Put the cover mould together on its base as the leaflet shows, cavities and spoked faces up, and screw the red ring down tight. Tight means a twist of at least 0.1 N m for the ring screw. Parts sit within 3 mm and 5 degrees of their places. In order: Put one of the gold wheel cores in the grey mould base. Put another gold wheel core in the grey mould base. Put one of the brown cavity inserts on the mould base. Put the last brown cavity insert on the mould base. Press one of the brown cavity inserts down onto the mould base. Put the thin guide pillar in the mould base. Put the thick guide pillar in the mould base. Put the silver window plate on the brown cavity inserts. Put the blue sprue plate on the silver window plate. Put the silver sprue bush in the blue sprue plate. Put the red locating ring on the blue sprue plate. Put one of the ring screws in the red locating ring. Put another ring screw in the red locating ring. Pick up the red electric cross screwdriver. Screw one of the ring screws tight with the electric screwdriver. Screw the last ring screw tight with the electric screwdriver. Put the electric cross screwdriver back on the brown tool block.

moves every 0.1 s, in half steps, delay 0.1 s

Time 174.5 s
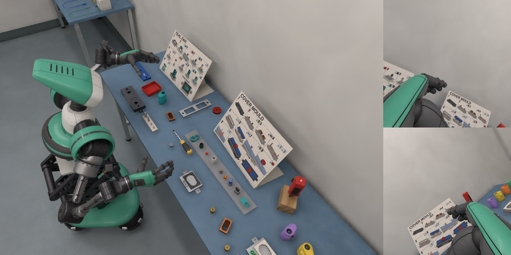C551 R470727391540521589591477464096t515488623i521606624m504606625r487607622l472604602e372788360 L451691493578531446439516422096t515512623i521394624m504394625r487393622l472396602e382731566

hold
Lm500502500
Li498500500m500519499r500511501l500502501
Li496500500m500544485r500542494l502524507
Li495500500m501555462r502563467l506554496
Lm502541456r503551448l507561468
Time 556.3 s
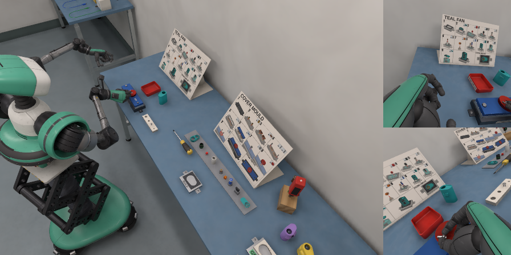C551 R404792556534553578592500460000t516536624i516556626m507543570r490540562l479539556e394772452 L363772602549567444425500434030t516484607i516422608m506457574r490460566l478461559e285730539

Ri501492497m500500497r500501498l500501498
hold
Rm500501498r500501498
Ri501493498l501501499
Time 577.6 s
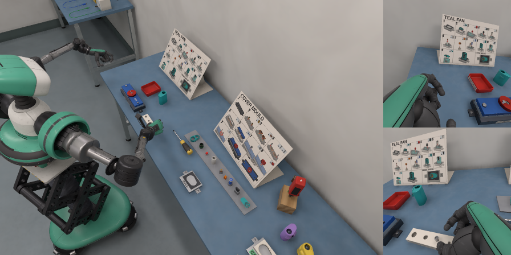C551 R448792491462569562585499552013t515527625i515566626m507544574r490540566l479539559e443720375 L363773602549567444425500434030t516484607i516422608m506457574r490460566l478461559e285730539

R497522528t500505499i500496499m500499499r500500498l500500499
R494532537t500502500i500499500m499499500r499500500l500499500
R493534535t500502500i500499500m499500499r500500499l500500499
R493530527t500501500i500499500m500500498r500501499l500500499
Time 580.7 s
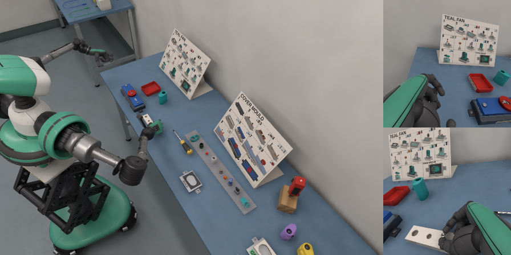C551 R447803500462568562585500552001t515536624i516560625m507543574r490541566l478539560e445733382 L363773602549567444425500434030t516484607i516422608m506457574r490460566l478461559e285730539

Rt500503499i500498499m500500498r500500498l501500498
Rt500504499i501496499m500500497r500500497
Rm500500497l500500497
Rm500500497r500500497
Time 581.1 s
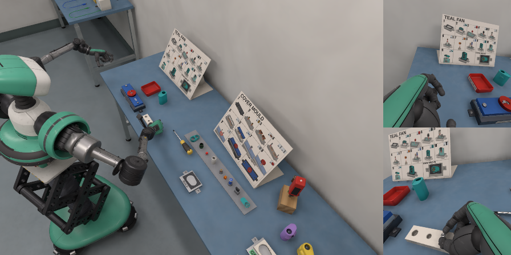C551 R447803500462568562585500552000t515536624i516559625m507544573r490541564l479539558e445733382 L363773602549567444425500434030t516484607i516422608m506457574r490460566l478461559e285730539

hold
hold
Rt500502500i500499500
Rt500501500i500501500m500500501r500500501
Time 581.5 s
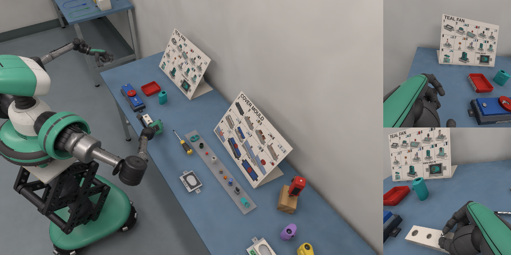C551 R447802500462568562585500552000t515536625i516559625m507544570r490540562l478539556e445733382 L363773602549567444425500434030t516484607i516422608m506457574r490460566l478461559e285730539

Rt500499500
Rt500498500i500502500
Rt500497500i500502500
hold
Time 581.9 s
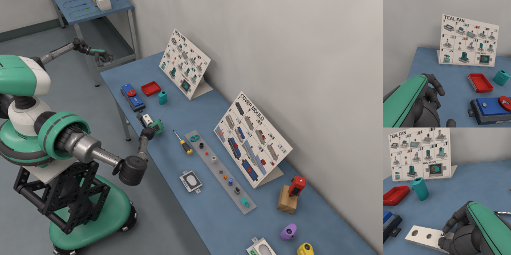C551 R447802500462568562585500552002t515535625i516560625m507544571r490540563l478539556e445733382 L363773602549567444425500434030t516484607i516422608m506457574r490460566l478461559e285730539

Ri499500500
Ri500499500
hold
R496500500
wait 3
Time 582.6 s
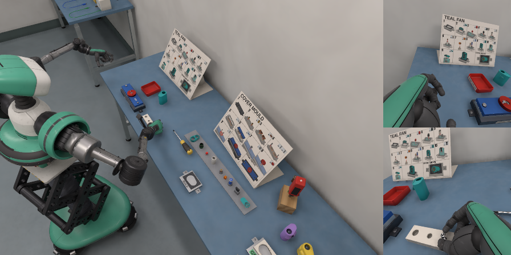C551 R446803500462568562585500552004t516533625i516560625m507544571r490540563l478539556e445733382 L363773602549567444425500434030t516484607i516422608m506457574r490460566l478461559e285730539

Rt500507499i500496500m500500504r500500504l501500503
hold
Ri500496500
Rt499502499i500497499m499500500r499500500
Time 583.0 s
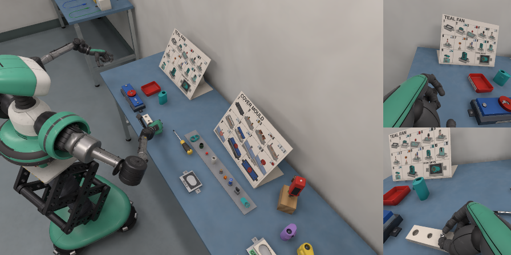C551 R446803500462568562585500552000t516537625i516559626m507544574r490540566l479539559e445733382 L363773602549567444425500434030t516484607i516422608m506457574r490460566l478461559e285730539

Rt499503499i500496499m500500497r500500498l500500499
Rt500503499r500500497l500500498
Rm500500497r500500497l500500498
Rm500500497l500500498
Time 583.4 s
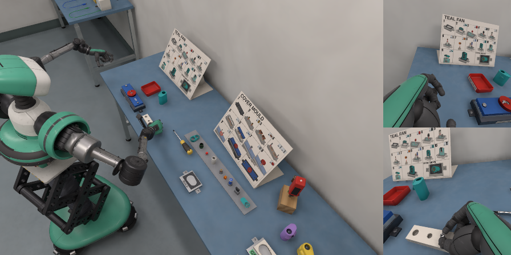C551 R446803500462568562585500552000t515536625i516558626m506544571r490540563l479539557e445733382 L363773602549567444425500434030t516484607i516422608m506457574r490460566l478461559e285730539

hold
Rr500501498
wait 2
R500500498
R502500496
R501500494
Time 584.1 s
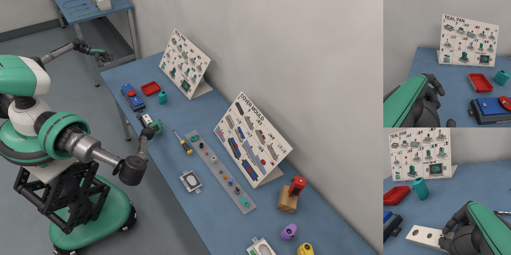C551 R446803500462568562585500552000t515536625i516558626m506544569r490541561l479539556e445733382 L363773602549567444425500434030t516484607i516422608m506457574r490460566l478461559e285730539

R503500494
hold
Rt500502499i501498499
Rt500501500i500499500
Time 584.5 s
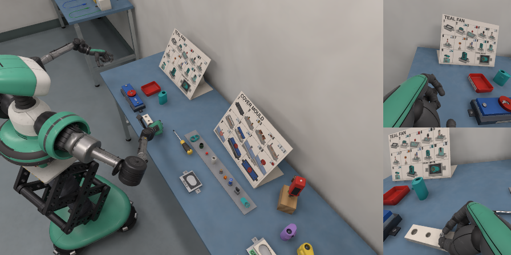C551 R447803499462568562585500552000t516537625i516558626m506544569r490541561l479539556e444732382 L363773602549567444425500434030t516484607i516422608m506457574r490460566l478461559e285730539

Rt500499500i500501500
Rt500499500i500501500
Rt500498500i500502500
Rt500497500i500503500
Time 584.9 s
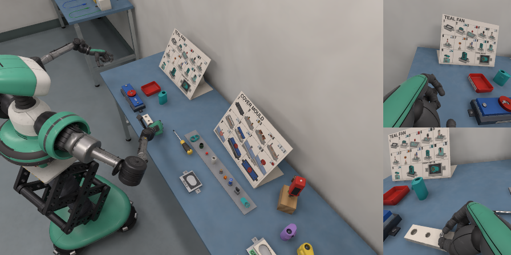C551 R447803499462568562585500552001t516535625i516559626m506544569r490541561l479539556e444732382 L363773602549567444425500434030t516484607i516422608m506457574r490460566l478461559e285730539

Rt500495500i499504500
hold
hold
hold
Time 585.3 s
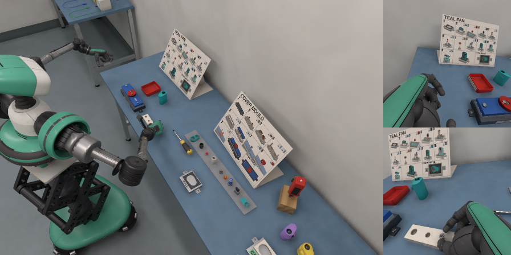C551 R447803499462568562585500552007t516531625i515562626m507544569r490541561l479539556e444732382 L363773602549567444425500434030t516484607i516422608m506457574r490460566l478461559e285730539

hold
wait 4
R498498504
R497498506
R496500504m500500501r500500501l500500501
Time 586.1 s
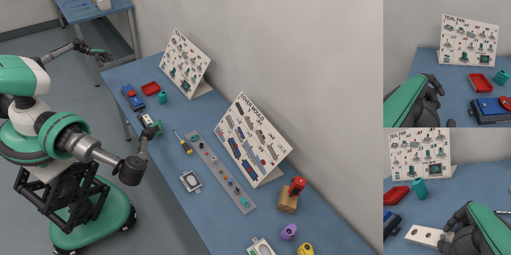C551 R446802500462568562585500552008t516531624i515563626m507544569r490541561l479539556e445733382 L363773602549567444425500434030t516484607i516422608m506457574r490460566l478461559e285730539

Rt499500500m500500502r500500502l500500502
Rm500499503r500499503
Rm500500503r500500502l500500502
Rr500500502
Rr500500501
Rt499501500
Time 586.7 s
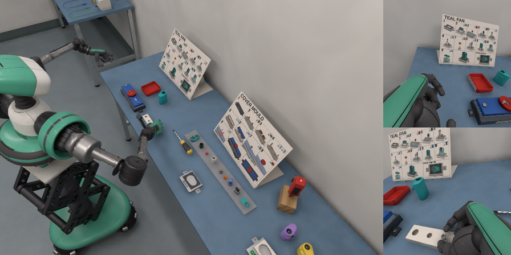C551 R446803500462568562585500552008t515531624i515563626m507544573r490541565l478539559e445733382 L363773602549567444425500434030t516484607i516422608m506457574r490460566l478461559e285730539

Rt500505500i501494500m500500501r500500501l501500501
hold
Rt500505500i501493500
Rt499505500i500493500
Rt499503499i500496499l500500499
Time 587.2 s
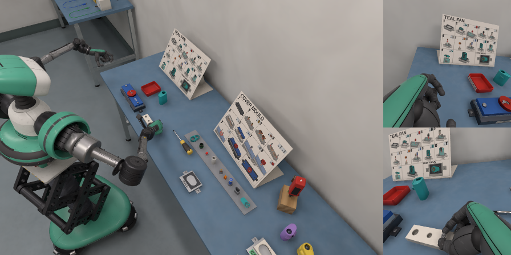C551 R446803500462568562585500552001t516534625i516558626m507544574r490541566l479539560e445733382 L363773602549567444425500434030t516484607i516422608m506457574r490460566l478461559e285730539

Ri501495498m500500498r500500498l500500498
Rt500504498m500500497r500500497l500500497
Ri501497498m500500497
Rt500504499m500500497r500500498l500501498
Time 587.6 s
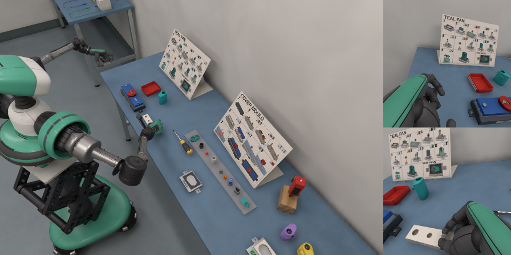C551 R446803500462568562585500552001t515534625i516556626m507544572r490541564l479539557e445733382 L363773602549567444425500434030t516484607i516422608m506457574r490460566l478461559e285730539

hold
hold
R500496500
R500494500
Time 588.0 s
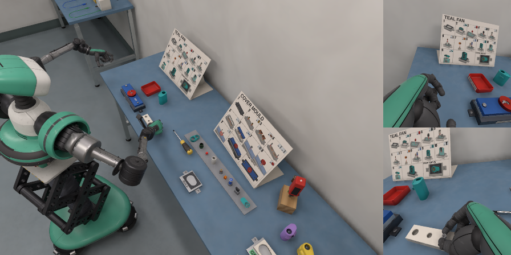C551 R446802500462568562585500552001t515535624i516557625m507544569r490541562l478540556e445733382 L363773602549567444425500434030t516484607i516422608m506457574r490460566l478461559e285730539

R500492500
R500494500
hold
R500498500
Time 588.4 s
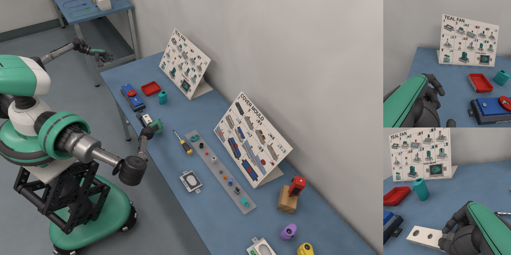C551 R446801500462568562585500552001t515535624i516557625m507544569r490541562l478540556e445732382 L363773602549567444425500434030t516484607i516422608m506457574r490460566l478461559e285730539

hold
R500498500
hold
R500490500
R500476498
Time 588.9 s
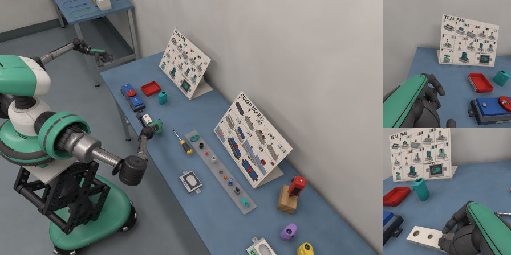C551 R446801500462568562585500552001t515535624i516557625m507544569r490541562l478540556e445732382 L363773602549567444425500434030t516484607i516422608m506457574r490460566l478461559e285730539

R495460509t501503499i500498500
R486450525500496500500
R475448551500494500500
R467452572500492500500i500497499
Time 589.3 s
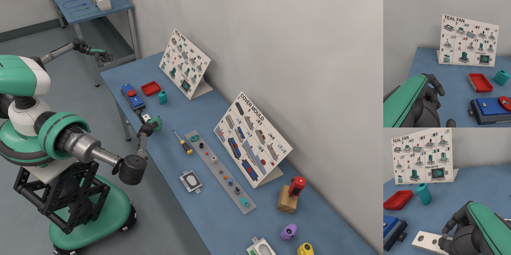C551 R445794502461568562585500552001t516535624i516558626m507544569r490541562l478540556e445730382 L363772602549567444425500434030t516484607i516422608m506457574r490460566l478461559e285730539

R458458585500490500500
R454462587502488498500
R448468586502488498500
R444474584500488500500e502528582
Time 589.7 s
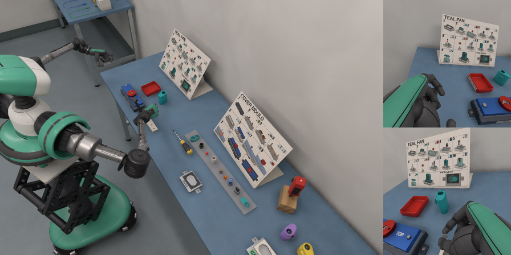C551 R438786518457568560581500558000t516535624i516557626m507544569r490541562l478540556e447735393 L363773602548567444425500434030t516484607i516422608m506457574r490460566l478461559e285730539

R440480582500488500500e498524585
R436486581500488498500e492522585
R437492575500488498500e486522582
R441498568500490500500e483520576
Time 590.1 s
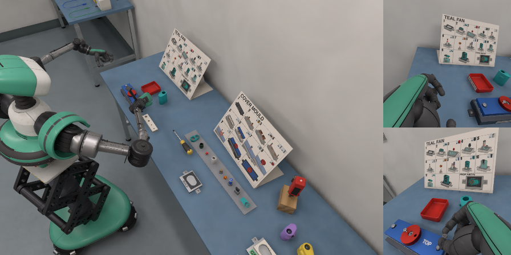C551 R424782537452568555575500566000t516535624i516557626m507544569r490541562l478540556e446742414 L363773602548567444425500434030t516484607i516422608m506457574r490460566l478461559e285730539

R450504559502490500500
R457510549502492500500
R466510538500494500500
R473510529500496500500
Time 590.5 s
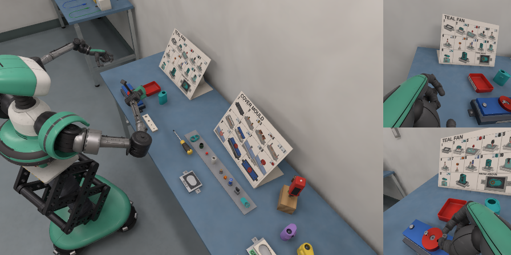C551 R414783549448568552571500571000t516535624i516557626m507544569r490541562l478540556e443745426 L363773602549567444425500434030t516484607i516422608m506457574r490460566l478461559e285730539

R484508518
R493504507
hold
hold
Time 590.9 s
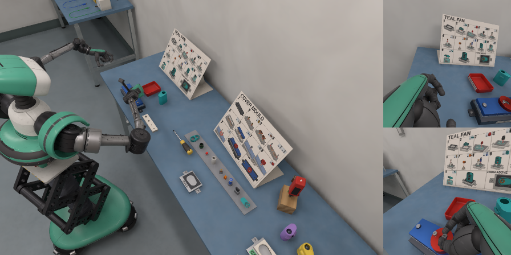C551 R411785552447568551570500572000t516535624i516557626m507544569r490541562l478540556e442746429 L363773602549567444425500434030t516484607i516422608m506457574r490460566l478461559e285730539

hold
R502502502499498494500
R504506504497498490500
R502508504497500492500
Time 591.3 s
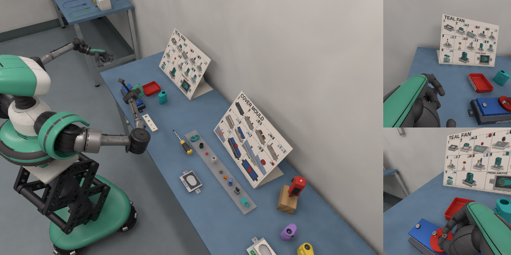C551 R412785553449570550569498572000t516535624i516557626m507544569r490541562l478540556e441746429 L363773602549567444425500434030t516484607i516422608m506457574r490460566l478461559e285730539

R502510502498502496500
R502508500
R500504500500500498500
hold
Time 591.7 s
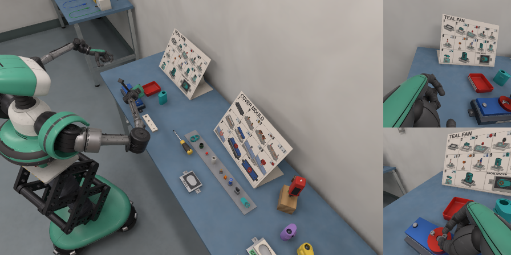C551 R412787553451571550570498572000t516535624i516557626m507544569r490541562l478540556e441747430 L363773602548567444425500434030t516484607i516422608m506457574r490460566l478461559e285730539

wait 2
R500500498
R500502498
R500504498
R500506500
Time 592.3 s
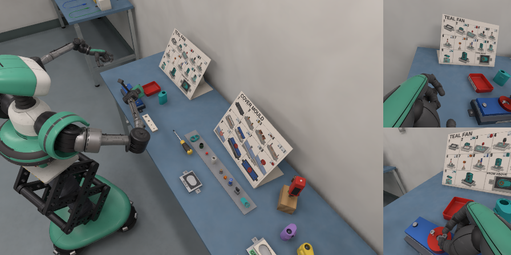C551 R412787553451572550569497572000t516535624i516557626m507544569r490541562l478540556e441747430 L363773602549567444425500434030t516484607i516422608m506457574r490460566l478461559e285730539

R500508500
R500508500
R500508500
R500508500
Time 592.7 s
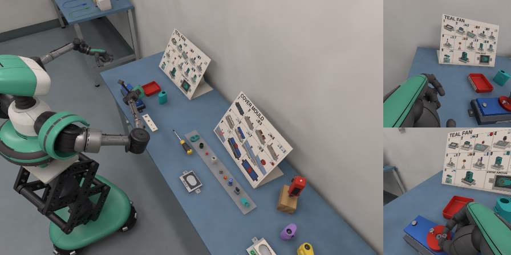C551 R412789553451572550569498572000t516535624i516557626m507544569r490541562l478540556e441748430 L363773602549567444425500434030t516484607i516422608m506457574r490460566l478461559e285730539

hold
R500502500
hold
hold
Rt500501500i500499500
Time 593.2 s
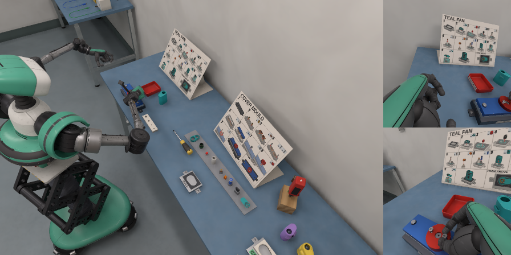C551 R412790553451572550569497572000t516535624i516557626m507544569r490541562l478540556e440748430 L363773602549567444425500434030t516484607i516422608m506457574r490460566l478461559e285730539

Rt499500500i500499500
Rt500499500i500501500
Rt500498500i500501500
Rt500497500i500503500
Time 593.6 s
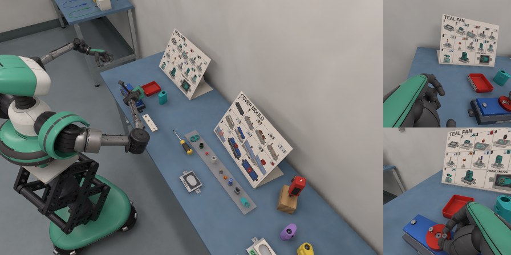C551 R412790553451572550569497572001t516535624i516558626m507544569r490541562l478540556e440748430 L363773602549567444425500434030t516484607i516422608m506457574r490460566l478461559e285730539

Rt500496500i500503500
Rt499493500i499507500m500500502r500500501l500500501
Rt499493500r500500502l500500502
Rt498493500m500499503
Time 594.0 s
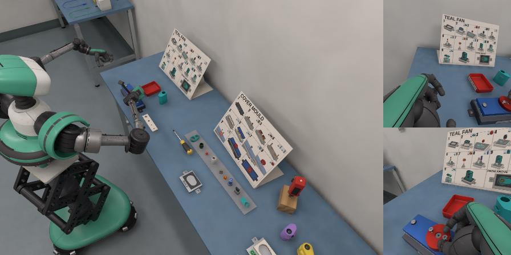C551 R412790553451572550569497572009t516529624i515563626m507544570r490541563l478540557e440748430 L363773602549567444425500434030t516484607i516422608m506457574r490460566l478461559e285730539

Rt499499500m499500502r500500502
Rt500502500m499500502r500500502l500500501
Rm500500502
Rt500502500l500499501
R500496500
